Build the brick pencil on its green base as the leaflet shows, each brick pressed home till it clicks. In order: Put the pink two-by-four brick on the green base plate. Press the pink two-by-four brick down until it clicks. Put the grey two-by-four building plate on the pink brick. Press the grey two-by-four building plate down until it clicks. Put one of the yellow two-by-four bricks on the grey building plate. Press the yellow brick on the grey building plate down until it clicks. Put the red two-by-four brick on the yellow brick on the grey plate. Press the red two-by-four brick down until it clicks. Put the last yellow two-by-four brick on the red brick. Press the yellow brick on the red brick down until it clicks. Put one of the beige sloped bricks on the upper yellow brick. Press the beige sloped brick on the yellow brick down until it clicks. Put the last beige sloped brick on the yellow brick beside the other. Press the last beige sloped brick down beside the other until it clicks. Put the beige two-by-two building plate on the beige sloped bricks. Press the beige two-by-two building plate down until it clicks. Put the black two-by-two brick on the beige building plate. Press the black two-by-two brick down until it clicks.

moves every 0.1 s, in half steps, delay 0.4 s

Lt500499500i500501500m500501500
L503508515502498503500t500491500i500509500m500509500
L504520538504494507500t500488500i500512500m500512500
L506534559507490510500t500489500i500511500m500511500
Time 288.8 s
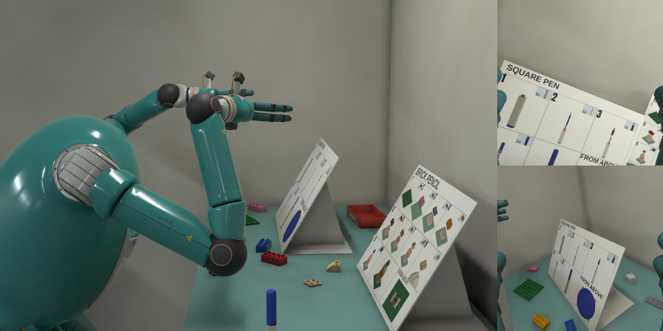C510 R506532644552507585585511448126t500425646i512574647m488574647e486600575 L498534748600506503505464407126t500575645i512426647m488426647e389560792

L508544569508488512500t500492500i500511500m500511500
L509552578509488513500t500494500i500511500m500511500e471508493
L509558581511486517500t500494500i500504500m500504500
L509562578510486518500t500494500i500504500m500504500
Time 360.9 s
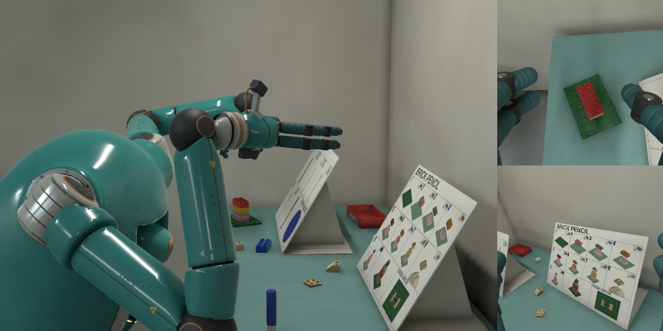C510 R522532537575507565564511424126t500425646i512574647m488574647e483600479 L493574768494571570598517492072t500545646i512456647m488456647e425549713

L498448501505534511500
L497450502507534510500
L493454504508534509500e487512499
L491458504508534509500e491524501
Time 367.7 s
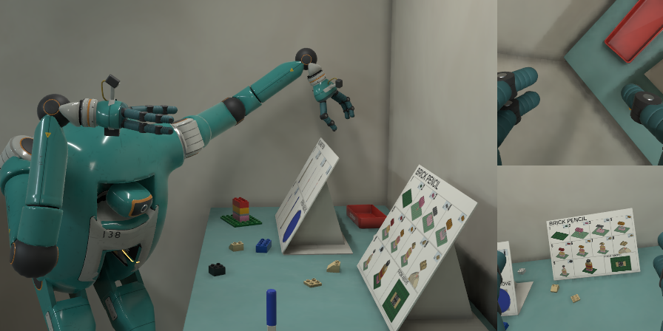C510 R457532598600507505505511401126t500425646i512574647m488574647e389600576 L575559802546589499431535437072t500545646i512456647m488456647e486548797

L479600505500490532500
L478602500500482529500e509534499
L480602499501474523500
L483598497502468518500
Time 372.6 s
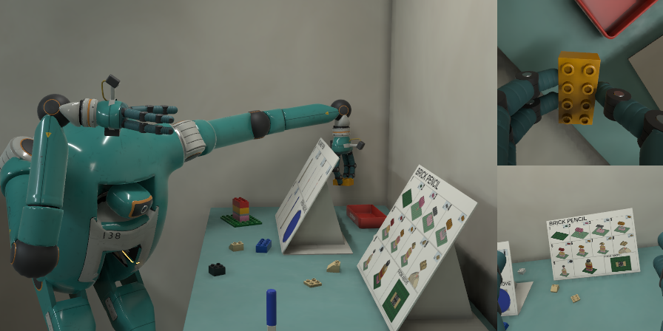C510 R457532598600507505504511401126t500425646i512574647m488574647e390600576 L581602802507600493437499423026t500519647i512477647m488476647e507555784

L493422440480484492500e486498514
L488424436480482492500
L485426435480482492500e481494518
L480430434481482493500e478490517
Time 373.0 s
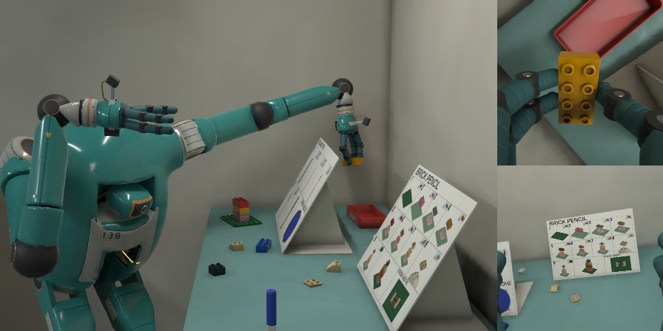C510 R457532598600507505505511401126t500425646i512574647m488574647e390600576 L584581788516597480442493419026t500519647i512477647m488476647e506550784

L479432432479482495500e478494515
L478438438479482495500e482504512
L478446445482484495500e491506508
L480456453485486496500
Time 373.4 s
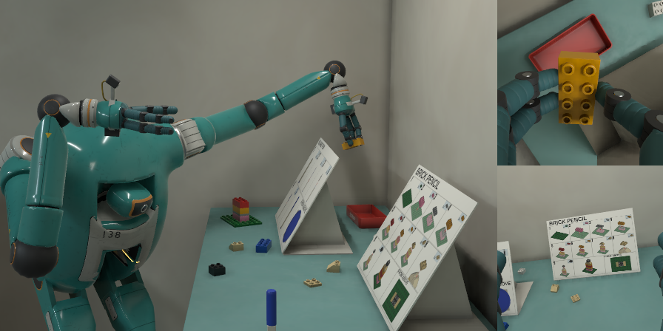C510 R457532598600507505505511401126t500425646i512574647m488574647e389600576 L580565774525592469454484413026t500519647i512477647m488476647e502549788

L489474473
L497492492497498499500
hold
hold
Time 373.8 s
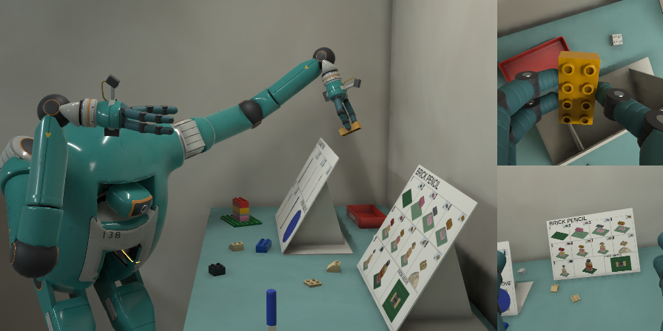C510 R457532598600507505505511401126t500425646i512574647m488574647e389600576 L576554763532587463462476411026t500519647i512477647m488476647e499550790

hold
B499497503
B497492508
B495486514
B494480519
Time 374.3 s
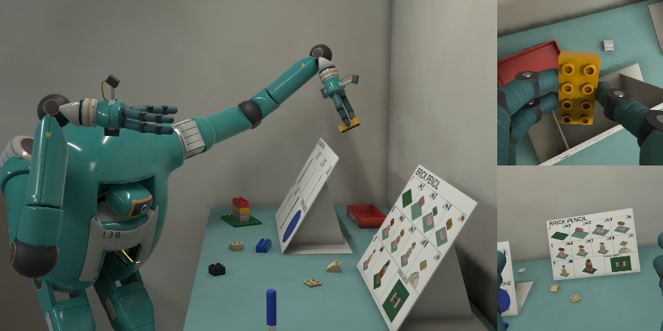C510 R457532598600507505505511401126t500425646i512574647m488574647e389600576 L576553762533586462463475411026t500519647i512477647m488476647e499550790

B492475523
B491471527
B490468531
B489466533
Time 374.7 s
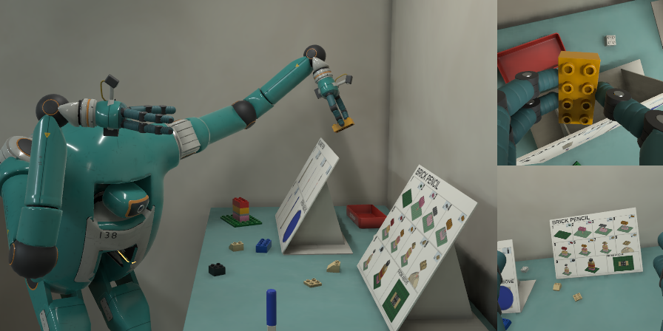C510 R455532598599507509508511401126t500425646i512574647m488574647e389600574 L568553767534586463467474409026t500519647i512477647m488476647e490550792

B489465534
B489464535
B489464534
B489466532
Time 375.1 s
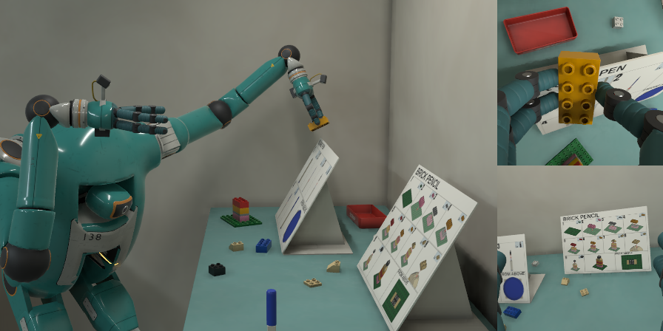C510 R450532598598507518517511402126t500425646i512574647m488574647e387600568 L548553777538586466475474407026t500519647i512477647m488476647e468550794

B490469530
B492473527
B493477523
B494482518
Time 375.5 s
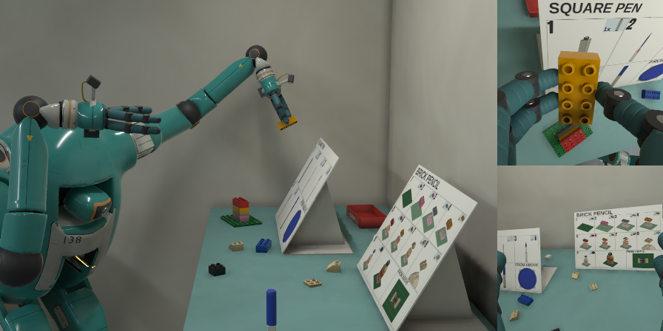C510 R445532598596507528527511404126t500425646i512574647m488574647e385600561 L523553785541586470485475405026t500519647i512477647m488476647e442550795

B496487512
B498493507
L503502501
hold
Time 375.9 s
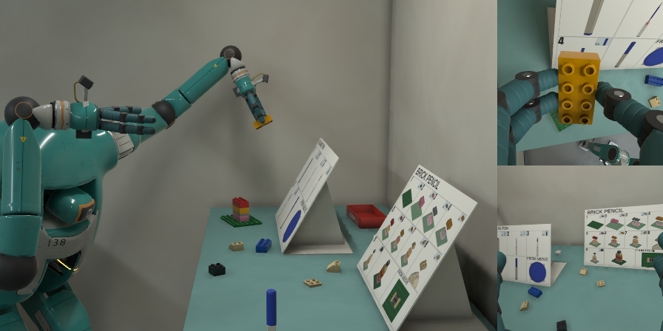C510 R442532597593507535534511407126t500425646i512574647m488574647e385600557 L507553790543586473492475404026t500519647i512477647m488476647e425550794

hold
hold
hold
L489518488505512504500
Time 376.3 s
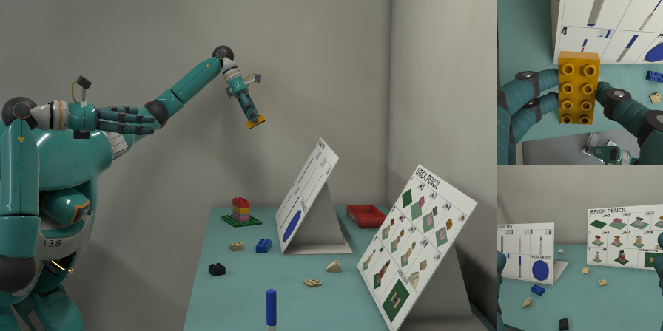C510 R442532598593507536535511407126t500425646i512574647m488574647e385600556 L504553791543586474493474404026t500519647i512477647m488476647e422550793

L480536475512526507500
L477544472514532510500e482504505
L479544476514532510500e479492505
L482542476513532508500
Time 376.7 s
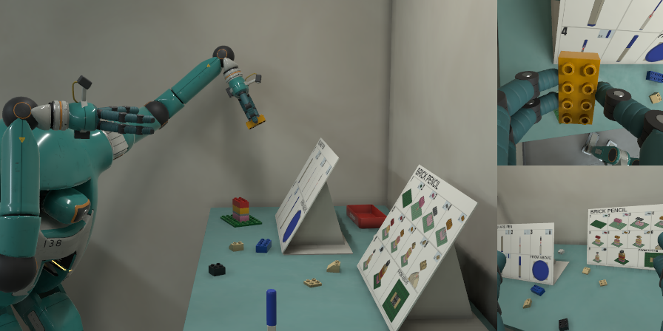C510 R442532598593507536535511407126t500425646i512574647m488574647e385600556 L502556789540588474487477404026t500519647i512477647m488476647e422550794

L483542478513530508500
L485544481513532508500
L486544483513532508500
L486544483513532508500
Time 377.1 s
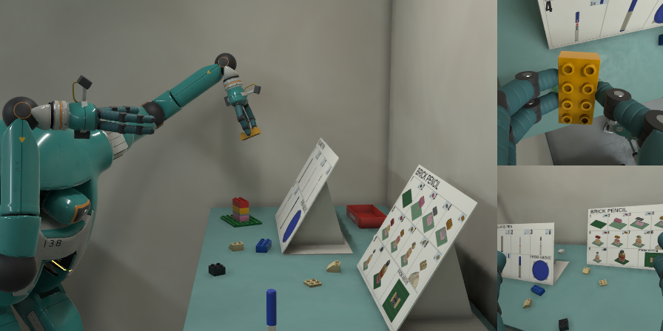C510 R442532598593507536535511407126t500425646i512574647m488574647e385600556 L498564784530592475468485406026t500519647i512477647m488476647e418551795

L489544483514532507500
L490546485514532507500
L491546487513532508500
L492550488513530508500
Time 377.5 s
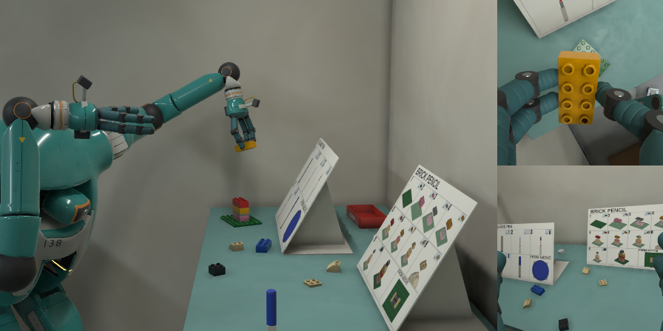C510 R442532598593507536535511407126t500425646i512574647m488574647e385600556 L495574780518596479447492416026t500519647i512477647m488476647e418552795

L492552488514532507500
L493556490513532505500
L493558490513532505500
L494564492513530505500
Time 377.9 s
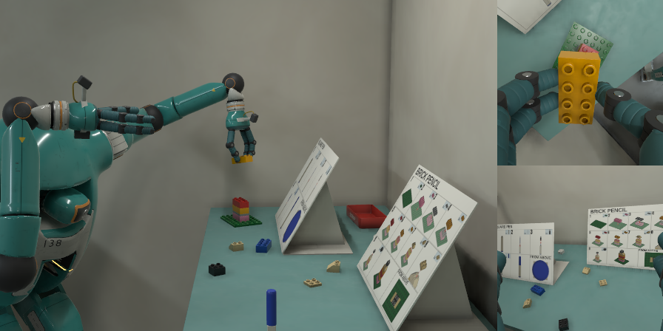C510 R442532598593507536535511407126t500425646i512574647m488574647e385600556 L492586777507599488427497432026t500519647i512477647m488476647e418553795

L497564495512528507500
L498558497508522504500
L499548498506514501500e500498500
L500528500503506501500
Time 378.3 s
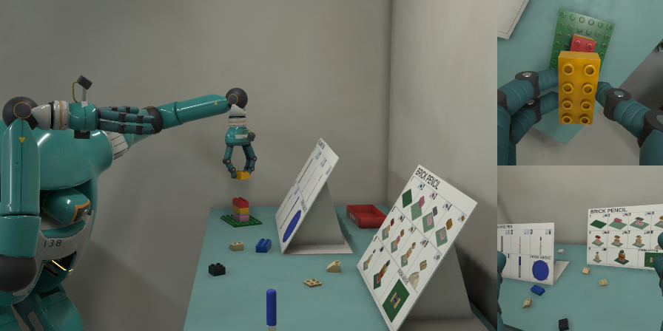C510 R442532598593507536535511407126t500425646i512574647m488574647e385600556 L491598776502600496414499449026t500519647i512477647m488476647e419554795

hold
L500500500
hold
hold
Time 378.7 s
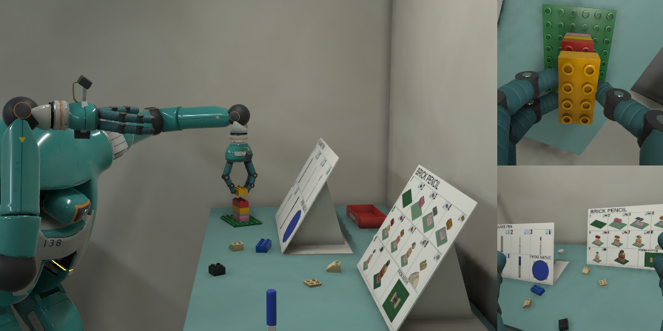C510 R442532598593507536535511407126t500425646i512574647m488574647e385600556 L491608775499600501409499459026t500519647i512477647m488476647e420554795

L503502498
L504504495501500502500
L504506495
L503508498
L502508499
L500508500
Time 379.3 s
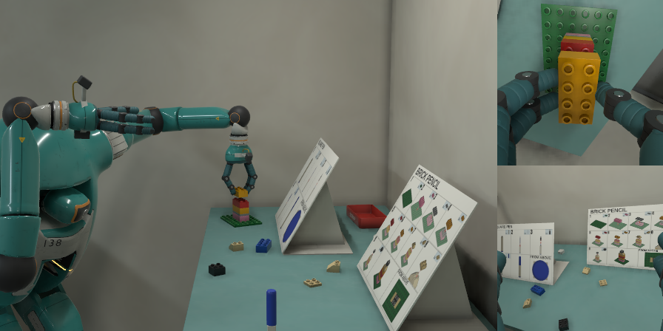C510 R442532598593507536535511407126t500425646i512574647m488574647e384600556 L491608775499600501409499459026t500519647i512477647m488476647e420554794

L500506500
L500506500
hold
hold
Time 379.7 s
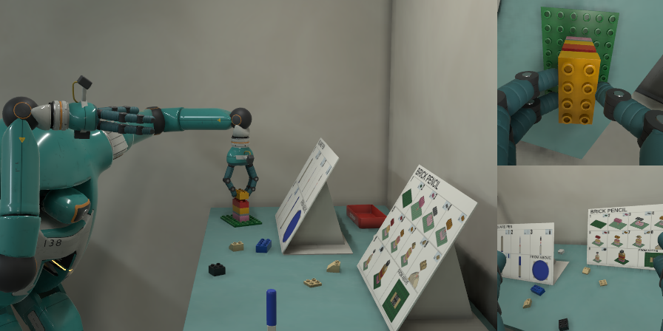C510 R442532598593507536535511407126t500425646i512574647m488574647e385600556 L492610774498600501409499459026t500519647i512477647m488476647e421554794

hold
Lt500514499i500487500m500487500
Lt500512498
Lt500511497i500486500m500486500
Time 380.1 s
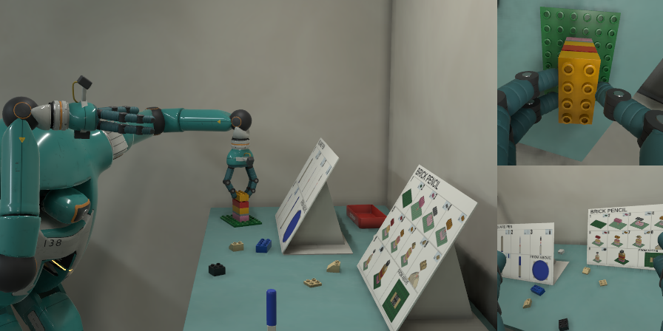C510 R442532598593507536535511407126t500425646i512574647m488574647e385600556 L492611774498600501409499459026t500519647i512477647m488476647e421555794

Lt500507499i500489499m500489499
Lt500500501i500496500m500496500
Lt500497501m500500499
Lt500495500i500502500m500502500
Lt500497500
